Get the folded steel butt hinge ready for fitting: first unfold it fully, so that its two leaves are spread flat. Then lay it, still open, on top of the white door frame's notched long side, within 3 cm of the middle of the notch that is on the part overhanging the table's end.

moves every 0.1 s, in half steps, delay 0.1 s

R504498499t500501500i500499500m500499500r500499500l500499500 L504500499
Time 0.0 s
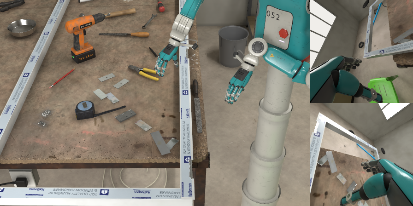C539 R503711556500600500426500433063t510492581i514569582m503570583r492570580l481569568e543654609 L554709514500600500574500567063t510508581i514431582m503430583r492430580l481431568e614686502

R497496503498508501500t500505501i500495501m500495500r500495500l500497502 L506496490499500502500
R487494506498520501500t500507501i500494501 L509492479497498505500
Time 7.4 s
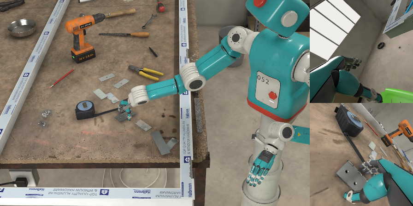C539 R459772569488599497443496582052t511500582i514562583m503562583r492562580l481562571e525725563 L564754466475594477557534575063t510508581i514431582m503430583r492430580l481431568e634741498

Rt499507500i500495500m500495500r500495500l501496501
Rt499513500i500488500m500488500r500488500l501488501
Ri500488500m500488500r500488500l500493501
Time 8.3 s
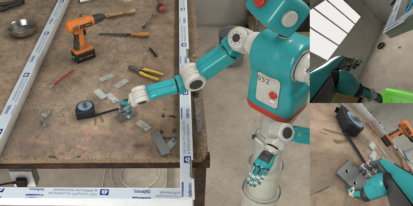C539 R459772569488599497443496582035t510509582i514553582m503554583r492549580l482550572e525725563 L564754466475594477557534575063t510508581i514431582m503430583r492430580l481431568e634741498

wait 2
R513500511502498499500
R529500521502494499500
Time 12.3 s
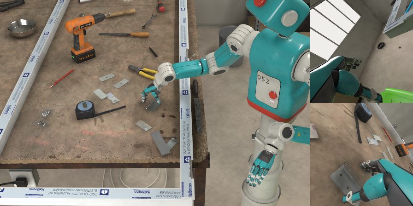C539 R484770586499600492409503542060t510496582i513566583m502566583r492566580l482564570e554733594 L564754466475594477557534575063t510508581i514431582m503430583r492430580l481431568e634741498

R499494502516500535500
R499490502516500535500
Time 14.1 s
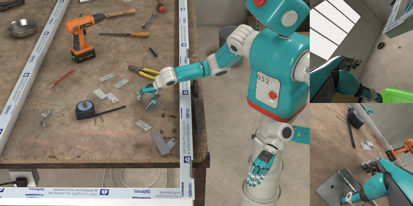C539 R480770588486599498410488542061t510495582i513566583m502566583r492566580l482564570e553733593 L564754466475594477557534575063t510508581i514431582m503430583r492430580l481431568e634741498

R498488501516500533500
R496490501515500531500
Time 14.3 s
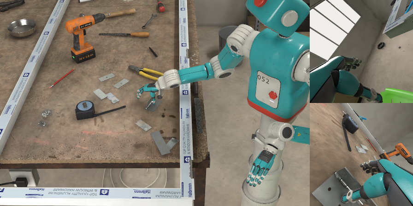C539 R480769588471595506413471541060t510496582i513566583m502566583r492566580l482565570e558736591 L564754466475594477557534575063t510508581i514431582m503430583r492430580l481431568e634741498

R498498501510500520500
R499506502502500506500
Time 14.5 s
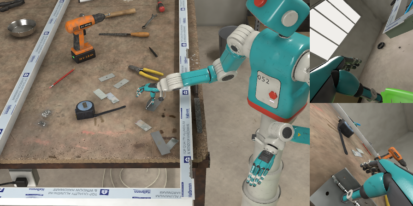C539 R479768588463592509416462539060t510496582i513566583m502566583r492566580l482565570e560737589 L564754466475594477557534575063t510508581i514431582m503430583r492430580l481431568e634741498

R497510503494500487500
R495514505489500474500
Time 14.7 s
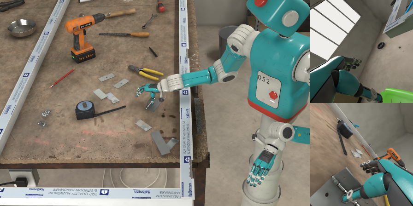C539 R479769588466594508415466540060t509496582i513566583m502566583r492566580l482565570e558737590 L564754466475594477557534575063t510508581i514431582m503430583r492430580l481431568e634741498

R493516506484500467500t501500500
R495516505484500465500t501500499
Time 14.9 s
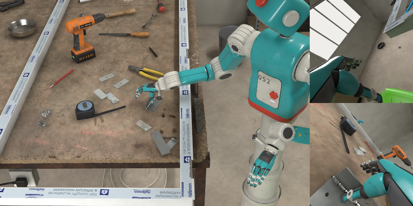C539 R478770588477597502412478542060t510496582i513566583m502566583r492566580l482565569e554735592 L564754466475594477557534575063t510508581i514431582m503430583r492430580l481431568e634741498

R497516503484500467500
R499514502487500470500
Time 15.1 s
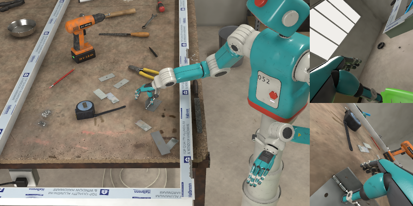C539 R478771589489599497410492542061t509495581i513566583m502566583r492566580l482565569e550733593 L564754466475594477557534575063t510508581i514431582m503430583r492430580l481431568e634741498

R504502501493500481500
R512490499496500495500
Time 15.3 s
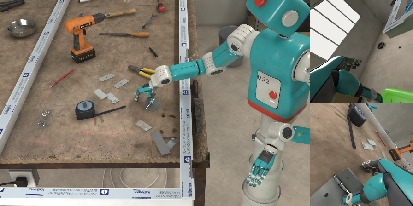C539 R478772589496600494410499543061t510495581i513566583m503566583r492566580l482565569e549732593 L564754466475594477557534575063t510508581i514431582m503430583r492430580l481431568e634741498

R524484491m500499500
R534482486501500502500t500500501
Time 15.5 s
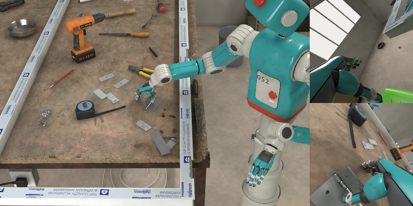C539 R479771588497600493410500543060t510496581i513566583m502566583r492566580l482565569e549731594 L563754466475594477557534575063t510508581i514431582m503430583r492430580l481431568e634741498

R526486490
hold
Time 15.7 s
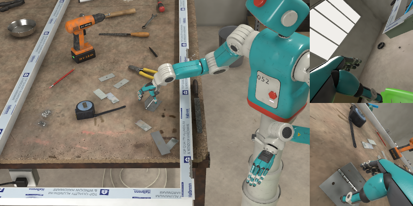C539 R482769587496600494410499543060t510496582i513566583m503566583r492566580l482565569e552732595 L564754466475594477557534575063t510508581i514431582m503430583r492430580l481431568e634741498

hold
hold
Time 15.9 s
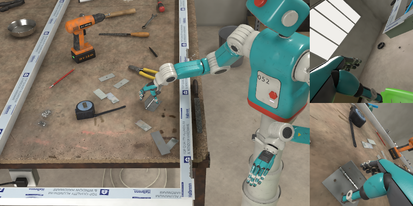C539 R483769587496600494410499543060t510496582i513566583m503566583r492566580l482565569e553732595 L564754466475594477557534575063t510508581i514431582m503430583r492430580l481431568e634741498

hold
R506498498500508500500t500505500i500496500m500494500r500495500l500495502
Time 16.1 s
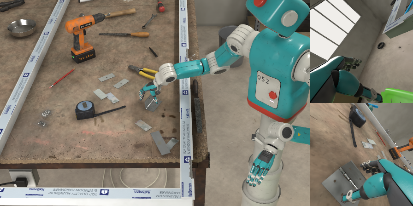C539 R483769587496600493410499543060t510496582i513566583m503566583r492566580l482565569e553732595 L564754466475594477557534575063t510508581i514431582m503430583r492430580l481431568e634741498

R506498498500514500500t500511500i500490500m500488500r500488500l500489503
R504498499500510500500i500490500m500488500r500489500l500488502
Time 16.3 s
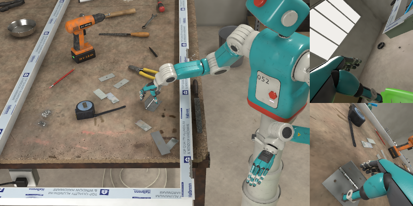C539 R483768586496600494412500547049t510501583i513560584m503560583r492560581l482559572e553733594 L564754466475594477557534575063t510508581i514431582m503430583r492430580l481431568e634741498

R504500499500504500500t500509499i501492499m500488499r500489500l500489500
Rt500510500i500492500m500488500r500488500
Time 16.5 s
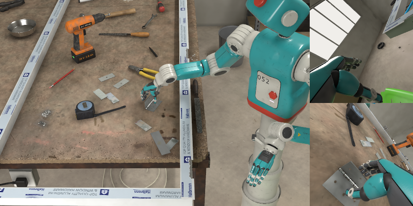C539 R483769586496600494413500549036t510507582i514554583m503552583r492553581l482551573e553733594 L564754466475594477557534575063t510508581i514431582m503430583r492430580l481431568e634741498

Rt500511500i500489500m500488500r500488500l500492499
Rt500511500i500488500m500495500r500494500l500496500
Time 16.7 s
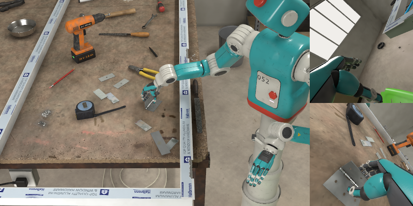C539 R483769586496600494413500549023t510514582i514549583m503544583r492545581l482547572e553733594 L564754466475594477557534575063t510508581i514431582m503430583r492430580l481431568e634741498

Rt500505500i500493500m500496500r500495500l500495500
Rt500504500i500496500l500498500
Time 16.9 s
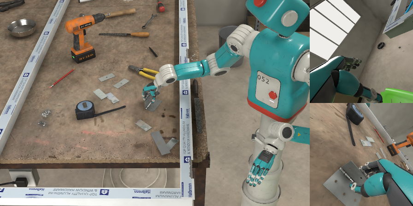C539 R483769586496600494413500549013t510519582i514542583m503542583r492543581l482544572e553733594 L564754466475594477557534575063t510508581i514431582m503430583r492430580l481431568e634741498

Rt500504499i500496499m500497500
Rt500506500i500493500m500495500r500494500l500495500
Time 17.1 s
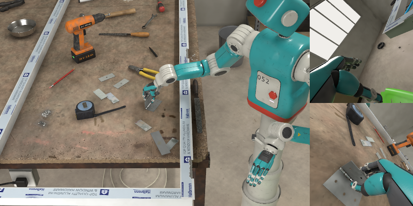C539 R483769586496600494413500549010t510521582i514540583m503540583r492541581l482542572e553733594 L564754466475594477557534575063t510508581i514431582m503430583r492430580l481431568e634741498

Ri500494500m500495500
Rt500504500i500494499m500495500r500494499l500495500
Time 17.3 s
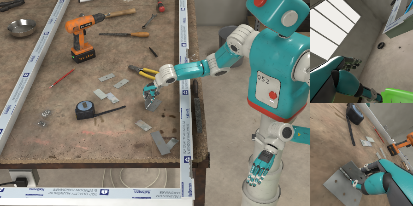C539 R483769586496600494413500549003t510524582i514536584m503537583r492537581l482539572e553733594 L564754466475594477557534575063t510508581i514431582m503430583r492430580l481431568e634741498

Rt500506500m500495500r500496499l500495500
Rt500505499i500496499m500499499r500494500l500494500
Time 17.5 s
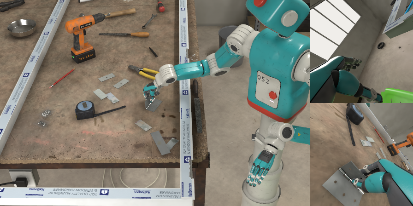C539 R483769586496600494413500549000t510525583i514534583m502535583r492534580l482536572e553733594 L564754466475594477557534575063t510508581i514431582m503430583r492430580l481431568e634741498

Rt501510496i500494498m500499498l501494500
Rt502515493i499491497m500497498r501497499
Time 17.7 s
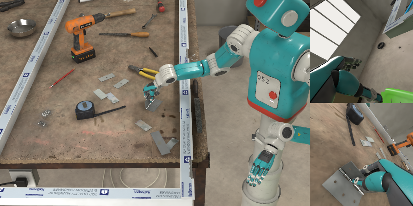C539 R483769586496600494413500549000t510526583i514534583m502534582r491532581l482532573e553733594 L564754466475594477557534575063t510508581i514431582m503430583r492430580l481431568e634741498

Rt501515493i499491496r501496498
Rt501515493i498489495
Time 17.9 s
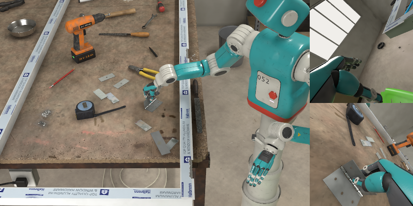C539 R483769586496600494413500549000t511527582i515534583m502533582r492531581l482531572e553733594 L564754466475594477557534575063t510508581i514431582m503430583r492430580l481431568e634741498

R502496499r500498499
R502492499
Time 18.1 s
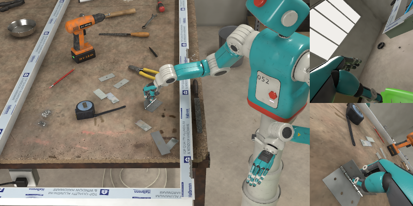C539 R483769586496600494413500549000t512525582i517532583m502533582r491531581l483530572e553733594 L564754466475594477557534575063t510508581i514431582m503430583r492430580l481431568e634741498

R502488501t500516493i495491496r501498499e496492507
R504480501
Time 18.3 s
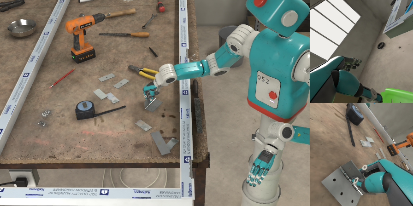C539 R483768586496600494413500549000t512525582i518532583m502533582r491531581l483531572e553733594 L564754466475594477557534575063t510508581i514431582m503430583r492430580l481431568e634741498

R504474499
R502480499
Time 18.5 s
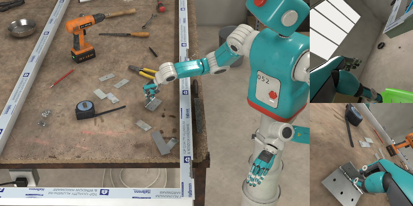C539 R483765586496600494413500549000t511525582i518532583m502533582r492531581l483531572e552732595 L564754466475594477557534575063t510508581i514431582m503430583r492430580l481431568e634741498

R502490499
Ri495490495
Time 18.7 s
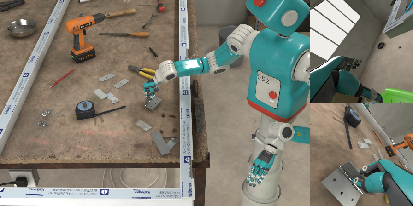C539 R483764586496600494413500549000t511525582i518532583m502533582r492531581l483531572e552732595 L564754466475594477557534575063t510508581i514431582m503430583r492430580l481431568e634741498

hold
R504494499500498500500
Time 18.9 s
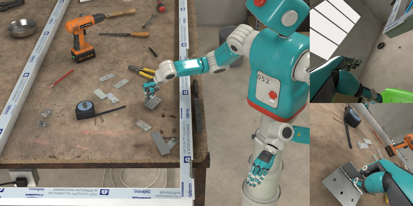C539 R483764586496600494413500549000t511525582i516532583m502533582r492531581l483530572e552732595 L564754466475594477557534575063t510508581i514431582m503430583r492430580l481431568e634741498

R506480492500490500500i498491496m501498499r501497498
R512464482500478500500
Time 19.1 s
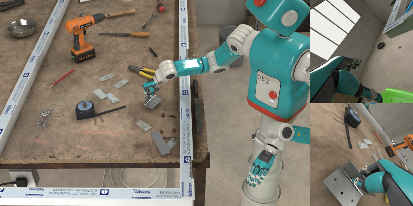C539 R483763586496600494411500546000t511525582i514533583m502533582r492531580l483530572e552731596 L564754466475594477557534575063t510508581i514431582m503430583r492430580l481431568e634741498

R518456468500464500500
R522454454500452500500r500500499
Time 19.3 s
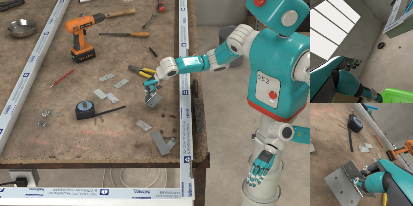C539 R485758582497600493406500535000t511526582i513534583m503533582r492530580l483530572e553730598 L564754466475594477557534575063t510508581i514431582m503430583r492430580l481431568e634741498

R525464443500444500500
R528476438500444500500
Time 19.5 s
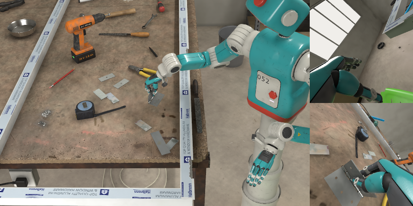C539 R487754577499600493401500515000t511526582i513534583m503533582r492531579l483530572e553728600 L564754466475594477557534575063t510508581i514431582m503430583r492430580l481431568e634741498

R530486436500444500500r500501500
R531490433500444500500
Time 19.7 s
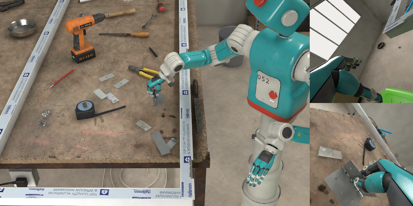C539 R490753570500600493400500494000t511526582i513534583m503533582r492531579l483530572e553727601 L564754466475594477557534575063t510508581i514431582m503430583r492430580l481431568e634741498

R532492429500444500500
R535496426500444500500
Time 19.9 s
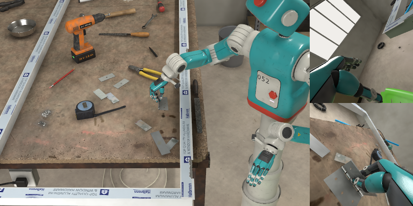C539 R493752564501600493402500479000t510526582i513533583m503533582r492532580l483530572e553726602 L564754466475594477557534575063t510508581i514431582m503430583r492430580l481431568e634741498

R536498421498444501500e471486500
R535498419498444501500
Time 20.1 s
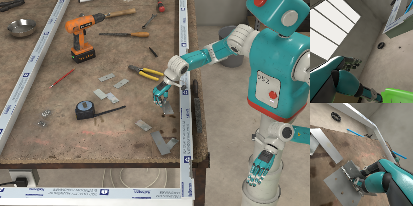C539 R497752554503600494411499454000t510526582i513534583m503533582r492532580l483530572e549724602 L564754466475594477557534575063t510508581i514431582m503430583r492430580l481431568e634741498

R535498419500444500500
R535498419500444500500
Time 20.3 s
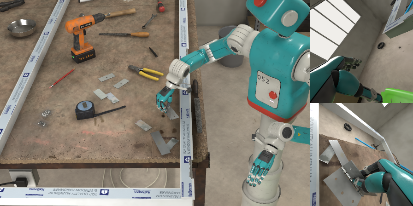C539 R501752545504600495422500437000t510526582i513534583m503533582r492532580l483530572e545723601 L564754466475594477557534575063t510508581i514431582m503430583r492430580l481431568e634741498

R537498419500444500500
R537500417500444500500
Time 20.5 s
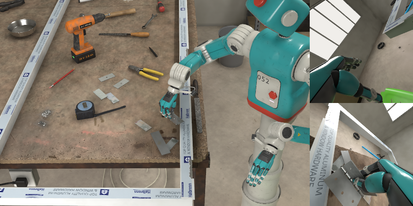C539 R504752536505600496437500422000t510526582i513534583m503533582r492532580l483530572e540723598 L564754466475594477557534575063t510508581i514431582m503430583r492430580l481431568e634741498

R537500417500444500500
R537498417500444500500
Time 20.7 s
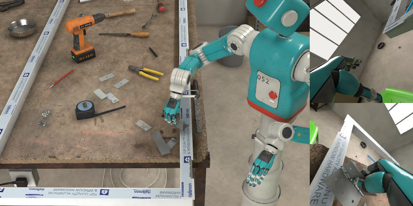C539 R508752528506600497454500411000t510526582i513534583m503533582r492532580l483530572e536723593 L564754466475594477557534575063t510508581i514431582m503430583r492430580l481431568e634741498

R537498417500444500500
R535500419500446500500
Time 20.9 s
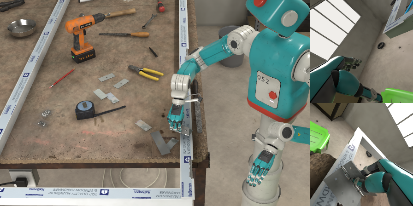C539 R512752519506600499474500404000t510526582i513534583m503533582r492532580l483530572e532725586 L564754466475594477557534575063t510508581i514431582m503430583r492430580l481431568e634741498

R526498439498460501500
R517498464498476501500t501515494i500491496m500497498
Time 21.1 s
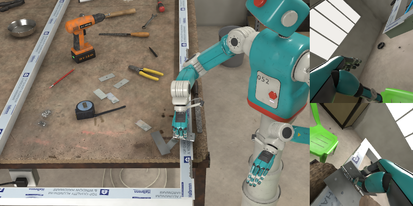C539 R514752512506600499490500401000t510526582i513534583m503533582r492532580l483530572e530727579 L564754466475594477557534575063t510508581i514431582m503430583r492430580l481431568e634741498

R511498487
R505498496500496500500
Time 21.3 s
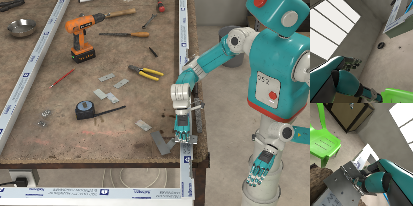C539 R515752510507600499494500400000t511525582i516532583m503533582r492532580l483531572e530727577 L564754466475594477557534575063t510508581i514431582m503430583r492430580l481431568e634741498

hold
Ri496492496m500498499l501499499
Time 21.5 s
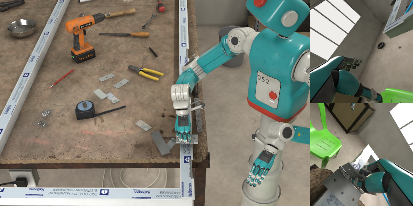C539 R515752510507600499495500400000t511525582i517532582m503533582r492533580l483531572e530727577 L564754466475594477557534575063t510508581i514431582m503430583r492430580l481431568e634741498

hold
hold
